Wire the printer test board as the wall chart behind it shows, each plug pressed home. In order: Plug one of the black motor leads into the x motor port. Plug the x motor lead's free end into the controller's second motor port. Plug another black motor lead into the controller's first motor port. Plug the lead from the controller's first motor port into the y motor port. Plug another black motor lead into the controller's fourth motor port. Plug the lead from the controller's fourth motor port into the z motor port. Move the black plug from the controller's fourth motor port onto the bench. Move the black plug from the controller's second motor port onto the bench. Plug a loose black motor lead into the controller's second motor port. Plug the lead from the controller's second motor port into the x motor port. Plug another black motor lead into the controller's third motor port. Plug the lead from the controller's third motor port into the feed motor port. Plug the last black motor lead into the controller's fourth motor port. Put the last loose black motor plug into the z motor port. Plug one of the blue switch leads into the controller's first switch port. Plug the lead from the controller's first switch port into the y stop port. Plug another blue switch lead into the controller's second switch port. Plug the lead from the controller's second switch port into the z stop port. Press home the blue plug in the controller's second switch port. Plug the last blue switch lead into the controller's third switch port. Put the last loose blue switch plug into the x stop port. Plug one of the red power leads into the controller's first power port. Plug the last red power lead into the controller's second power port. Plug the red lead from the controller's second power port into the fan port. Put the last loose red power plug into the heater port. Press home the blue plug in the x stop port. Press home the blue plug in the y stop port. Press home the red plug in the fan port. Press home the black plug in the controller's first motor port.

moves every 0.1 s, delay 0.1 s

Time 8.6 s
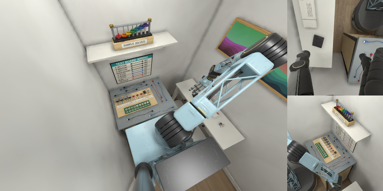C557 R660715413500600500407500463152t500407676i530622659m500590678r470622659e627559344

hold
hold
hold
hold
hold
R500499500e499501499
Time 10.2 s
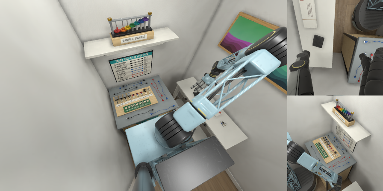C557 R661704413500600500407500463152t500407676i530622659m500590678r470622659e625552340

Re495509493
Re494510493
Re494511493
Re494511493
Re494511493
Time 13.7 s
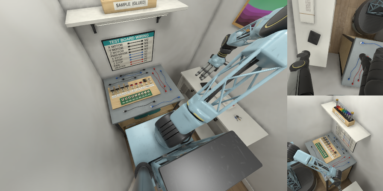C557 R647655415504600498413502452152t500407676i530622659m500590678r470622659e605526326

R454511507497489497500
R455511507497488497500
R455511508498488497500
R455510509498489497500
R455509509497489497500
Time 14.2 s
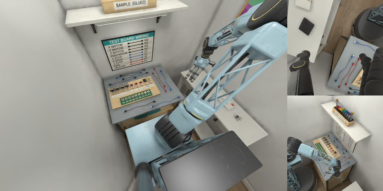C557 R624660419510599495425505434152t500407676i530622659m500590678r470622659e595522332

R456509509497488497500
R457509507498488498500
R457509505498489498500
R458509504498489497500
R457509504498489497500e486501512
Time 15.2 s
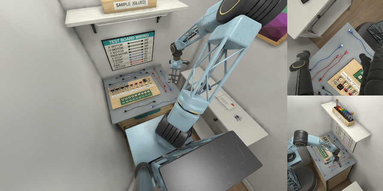C557 R579670426523597494458504409152t500407676i530622659m500590678r470622659e578522346

R456508506498489497500
R456509507498488497500
R455510508498488497500
R455510507498489497500
R455509506498489498500
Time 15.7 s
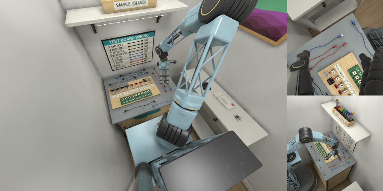C557 R554675430531595496480502402152t500407676i530622659m500590678r470622659e565526358

R460507505498490498500e485510517
R467506505498491498500
R476504504499494498500
R484503501500496499500
R492501499500498500500
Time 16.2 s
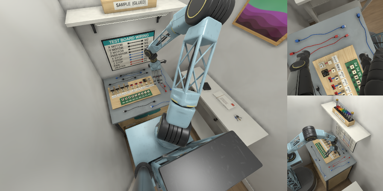C557 R538677432535594498494500400152t500407676i530622659m500590678r470622659e558530365

R498500499
hold
hold
R492500496500499499500t500502500i500502498m500499500r500502498
R484501492500497498500t500505500m500495500
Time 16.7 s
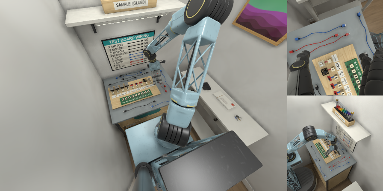C557 R538677432534594498494500400152t500407676i530622659m500590678r470622659e558530365

R473503487501495496500t500508500m500492500
R467504484501494495500t500509500m500490500
R464506482501494495500t500510499m500490499
R464506483501494495500t500509499m500490499
R464505483501494495500t500507500m500490500e475504506
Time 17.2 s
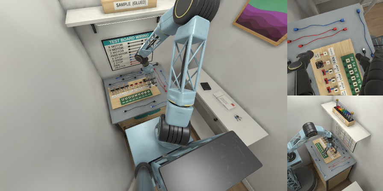C557 R521680424542591503505502400129t500422676i530621660m500574678r470621660e544529367

R463504484500494495500t500506500m500490500
R463504483500494495500t500507500m500490500
R462504481501494495500t500507500m500489500
R462503480501494495500t500508500m500489500
R462503481501493495500t500508500m500489500
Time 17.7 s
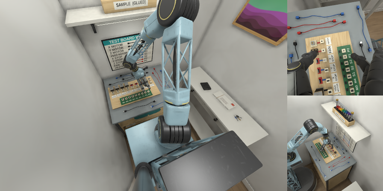C557 R504681415548587509515502401106t500430676i530621660m500560678r470621660e533531369

R463502481500493495500t500509500m500495500
R462502481500494495500t500509499m500495500e470509504
R463502482501494495500t500509499
R464504483501494495500t500509500
R464505483501494495500t500504500i500502498m500488499r500502498
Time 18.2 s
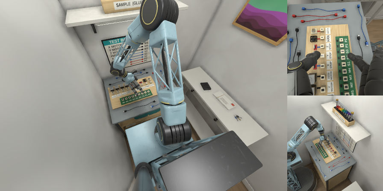C557 R485683406555582516526502404084t500443676i530621660m500550678r470621660e517535370

R464505483501494495500t500498500i500503497m500499500r500503497
R468505484500494495500t500499500m500502500e472514503
R473503486500495496500t500503500
R480503489500497498500i500505496m500503500r500505496
R486501493501498499500
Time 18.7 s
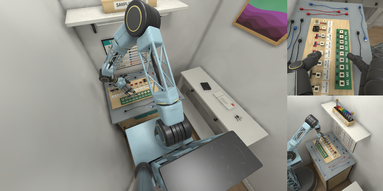C557 R468684398559577523536500407080t500445676i530621660m500549678r470621660e501541371

R493501496
Ri500501499r500501499
hold
hold
R510500497500500499500t500502500m500498500
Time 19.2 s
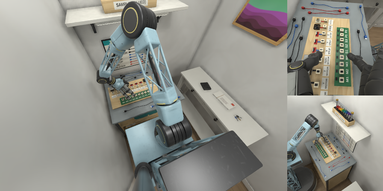C557 R466685397559577524537500407079t500447676i530625657m500550678r470625657e498542370

R522500495500500498500t500505500m500495500
R537501492501500496500t500508500m500491500
R546503490502501495500t500511500m500489500
R548507489502501495500t500512500m500489500e511495501
R545510489501501495500t500512500m500489500
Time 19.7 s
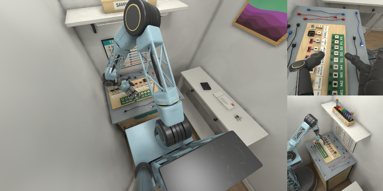C557 R482686393564573525536500407060t500456676i530625657m500540678r470625657e501539369

R542511489501501495500t500512500m500489500
R539511488501501495500t500508500m500499500
R537511488501501495500t500508498i500497502m500489497r500497502
R535512489501501495500t500501500i500499500m500499500r500499500
R534514490502501494500t500503500i500501499m500497501r500501499
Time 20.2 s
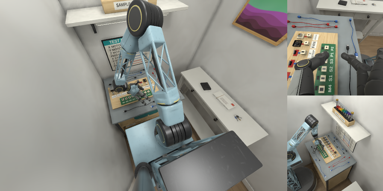C557 R503692388570567526535499406033t500470675i530623658m500526677r470623658e503540371

R533515489502501494500t500508498i500500501m500491498r500500501e497516513
R531516489502501495500t500519494i500496504m500473490r500496504
R530517489501501496500t500500501i500501500m500501501r500501500
R526521489501500497500i500502498
R523524489500500498500
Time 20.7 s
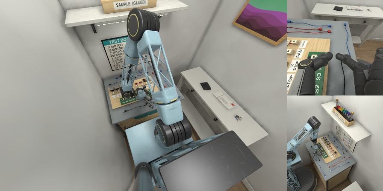C557 R519700382576560526534499406014t500479674i530624658m500516675r470624658e501548377

R518527490500500499500i500501499
R514527491i500504497
R509522493e496524514
R506516496i500502498
R503508499
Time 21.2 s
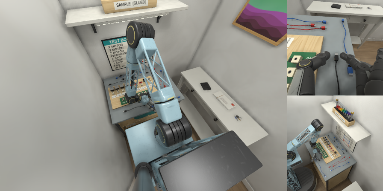C557 R527713378577558527534499406029t500473676i530625657m500525678r470624658e498561385

hold
hold
hold
R501501499
R500503499
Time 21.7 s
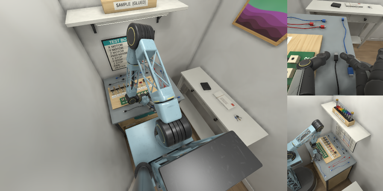C557 R528714378577558527534499406029t500473676i530625656m500525678r470624658e497563386

R500506499501500500500
R500507499501500501500
R501508498501499501500
R502508498501499501500
R501508498
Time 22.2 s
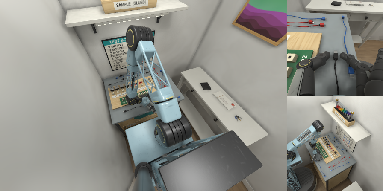C557 R528718377576559528535501406029t500473676i530625656m500525678r470624658e495567387

R501506498501500501500
R501504498
R500505499500500500500
R500505500500500500500
hold
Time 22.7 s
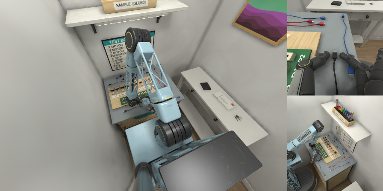C557 R528719377576558530535503406030t500471676i530625656m500525678r470624658e494569388

Rt500501500
R500504500t500502500m500502501
hold
R499505500
R499506500
R498507500t500502499
Rm500503501
hold
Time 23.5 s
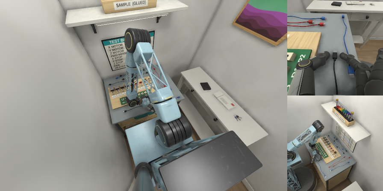C557 R528719377576557530535503406030t500472676i530625656m500525678r470624658e493569388

R498507499t500502499
hold
Rt500503500
Ri500498501m500497500
R498506499t500507498i500494505m500491497r500497502
R498504499t500511497i500493506m500484495r500493506
R498503500t500510497i500492506m500487496r500491507
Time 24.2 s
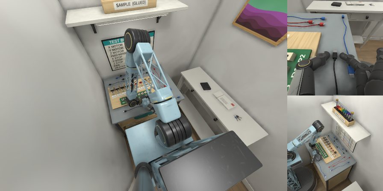C557 R528719377576557530535503406025t500472676i530621659m500521676r470620661e493569388

R499501499t500499501i500504496m500508503r500505496
Rm500513504r500511491
Rt500495502i500506495m500512504
Rm500505501r500505495
R500502500t500496501i500501500m500504501
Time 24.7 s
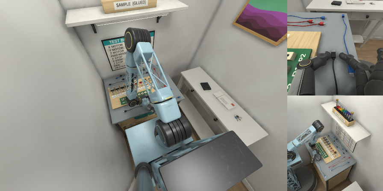C557 R528719376576558530535503406025t500474676i530624657m500523677r470624657e493568387

Rt500500501i500501500m500501501
Rt500504501m500497501
Rt500504500
Rt500506500m500495500
Rt500507500m500494500
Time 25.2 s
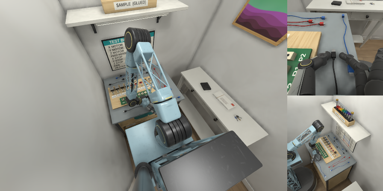C557 R527719376576558530535503406024t500475676i530625657m500523678r470624657e493568387

hold
Rt500507499m500495500
Rt500508499m500494500
Rt500508499m500494500
Rt500505498m500496498
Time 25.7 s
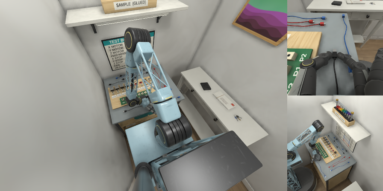C557 R527719377575558530535504406012t500479677i530625657m500515679r470624657e493568387

Rt500511495i500497502m500487494r500496503
Rt500517492i500494505m500478489r500494505
Rt500520492i500493506m500475488r500492506
Ri500492506r500492506
R501501499i500492506r500492506
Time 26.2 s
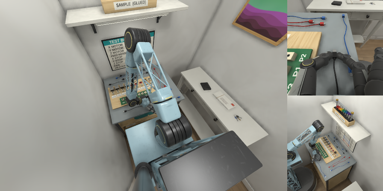C557 R527719377575558530535504406009t500481676i530618662m500513678r470617662e493568387

R500495498i500492506r500492505
R499486498i500492505r500492505
R496474499t500516493i500492505m500478489r500492505e510473489
R494466498t500511496i500493504m500485494r500493504
R493467498499500503500t500509497i500493504m500488495r500493504
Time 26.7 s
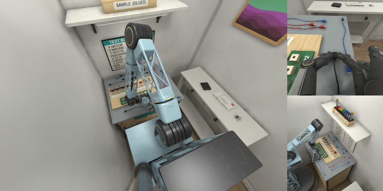C557 R526709375575559530535503406009t500482676i530605672m500514678r470604671e496558382

R492472499498500506500t500511496i500494503m500484493r500494504
R492477499496500509500t500510496i500495502m500485494r500494503
R490479500495500511500t500509497i500496501m500487495r500494503
R488481501495500512500t500511496i500496501m500484493e536463478
R487483502495501513500t500509497i500497501m500487495
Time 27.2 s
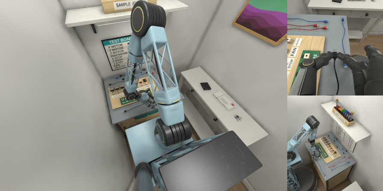C557 R521697375564572526535502406010t500481676i530596675m500514678r470596676e510538371

R485486504494501513500t500511496m500484493
R483487505494500513500t500512495m500481492
R480487506495500514500t500514494m500479490
R477488507495500514500t500516494m500477489
R474489508495500514500t500517493m500474487
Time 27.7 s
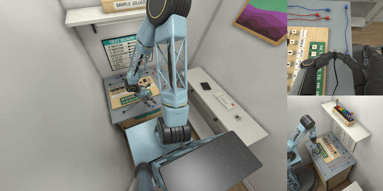C557 R512691377548586519534502406009t500482676i530595676m500514678r470595676e523526362

R472490510495500514500
R471491511495500514500
R469492511494500514500
R468494512494500514500
R468495514495500513500
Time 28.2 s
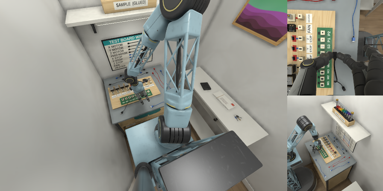C557 R494686382524597510534501406009t500482676i530595676m500514678r470595676e535520356

R470496513495500512500e521508511
R472498511496500511500
R478499509497500509500
R485500505498500506500
R492500502t500515494m500477489
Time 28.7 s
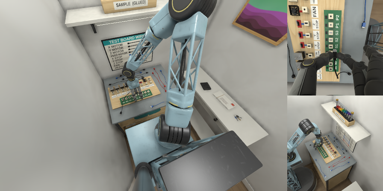C557 R482685387509600504534500406009t500482676i530595676m500514678r470595676e542524360

R497500500499500502500t500510496i500499501m500484493r500499501
Rt500507497m500488495
hold
hold
hold
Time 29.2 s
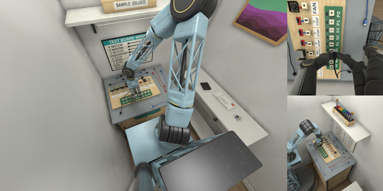C557 R481685387507600503534500406010t500481676i530594677m500514678r470594677e543524361

hold
hold
hold
hold
hold
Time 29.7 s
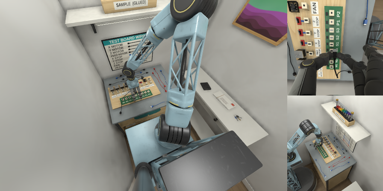C557 R481685387507600503534500406010t500481676i530594677m500514678r470594677e543524361

hold
hold
hold
hold
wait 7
R509502499
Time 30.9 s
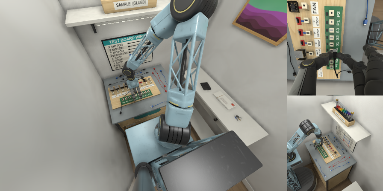C557 R481685387507600503534500406010t500481676i530594677m500514678r470594677e543524361

R519505499
R531507498
R538508497500500501500
R540508499
R538508502
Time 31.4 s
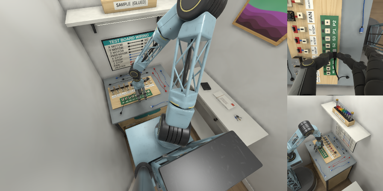C557 R494688386506600503534501406010t500481676i530594677m500514678r470594677e548523359

R533507505
R530506506499500500500
R526505505499500501500
R523505506
R518504506
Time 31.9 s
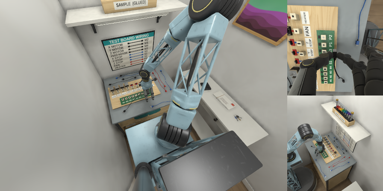C557 R510691389505600502534500406010t500481676i530594677m500514678r470594677e558523357

R514503505
R511502504500500500500
R508501503500500501500
R503500503499500502500
R498500504499500503500
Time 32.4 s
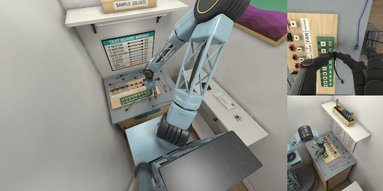C557 R516693391503600501534500406010t500481676i530594677m500514678r470594677e564525357

R493500508498500503500
R487501512498500504500
R482501517498500505500e516517514
R480500519498500505500
R478500521498500505500
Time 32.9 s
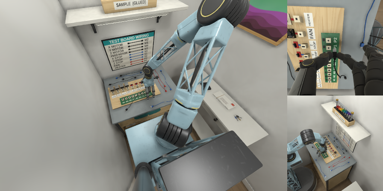C557 R510693397497600498534499406010t500481676i530594677m500514678r470594677e569529361

R476501522498500505500t500507498i500501499m500487495r500501499
R476502521498500505500
R478502519498500505500
R480502516498500505500t500508497
R480501514498500505500
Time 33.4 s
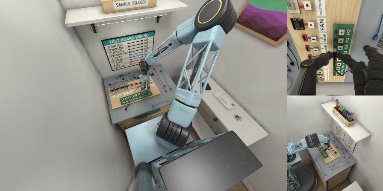C557 R498693407489599494534498406010t500481676i530594676m500514678r470595676e573539370

R479500512498500506500
R478499509498500505500
R476499508498499505500
R474499507498499505500
R475500506498500505500
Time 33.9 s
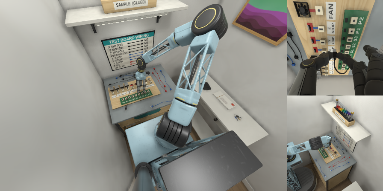C557 R485693413480597489535497406010t500481676i530595676m500514678r470595676e575549378

R475499506498500505500
R474499505498500505500
R475499504498500505500
R475499501498500505500
R476499500498500506500
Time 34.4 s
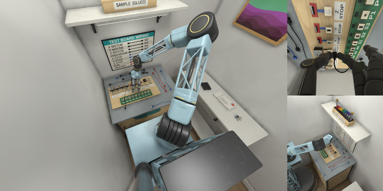C557 R472693415472595485536496407010t500481676i530595676m500514678r470595676e573556384

R476499500498500506500
R477499500497500505500t500509497m500486494
R476499499497500505500t500508497m500487494
R475501498498500505500
R474503497498500506500
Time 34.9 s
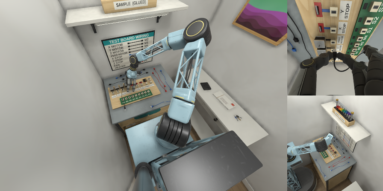C557 R459692414464591481536495407010t500481676i530595676m500514678r470595676e572564389

R473504496498500506500
R473505496497500506500
R474504495498500505500
R477504494498500505500
R478503493498500505500
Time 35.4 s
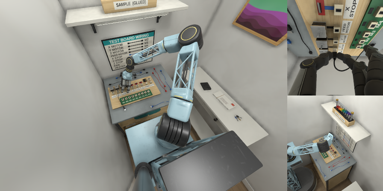C557 R446694412457587477537494407010t500481676i530595676m500514678r470595676e569572394

R478503490498500505500
R477502488498500504500
R475503485499500503500
R473504484499500503500
R472505484
